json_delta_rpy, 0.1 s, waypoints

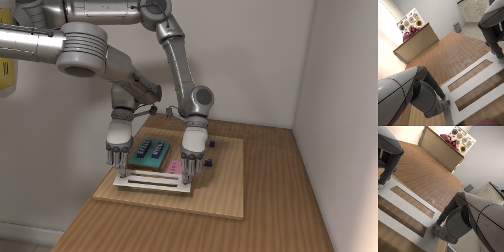R 476 98 903, -1 0 -100, 23 -97 0, 2, tips 16 35 134, 18 58 136, 7 48 68, -11 46 60. L 656 141 902, 0 -1 -100, -24 97 -1, 2, tips 16 -35 134, 18 -58 135, 7 -48 68, -11 -47 60. Base. Camera 901 -885 1431, -22 92 -33, 96 27 9

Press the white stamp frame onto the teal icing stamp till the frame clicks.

{"right": {"position": {"x": 0.0, "y": 2.1, "z": 7.4}, "rotation": {"roll": 0.1, "pitch": -0.1, "yaw": 2.3}, "grip": 0.00, "thumb": {"thumb_x": 1.0, "thumb_y": 11.7, "thumb_z": -3.1}, "index": {"index_x": 1.3, "index_y": -10.9, "index_z": -4.0}, "middle": {"middle_x": 0.0, "middle_y": -0.6, "middle_z": 0.1}, "ring": {"ring_x": 0.1, "ring_y": -1.1, "ring_z": 0.9}}, "left": {"position": {"x": -4.1, "y": 7.2, "z": 8.0}, "rotation": {"roll": -0.1, "pitch": 0.1, "yaw": 0.3}, "grip": 0.00, "thumb": {"thumb_x": 0.7, "thumb_y": -10.7, "thumb_z": -3.1}, "index": {"index_x": 1.7, "index_y": 9.9, "index_z": -3.4}, "middle": {"middle_x": 0.0, "middle_y": 0.3, "middle_z": 0.1}, "ring": {"ring_x": 0.0, "ring_y": 0.6, "ring_z": 0.1}}, "base": {"forward": -0.3, "left": 0.0, "turn_left": 0.0}}
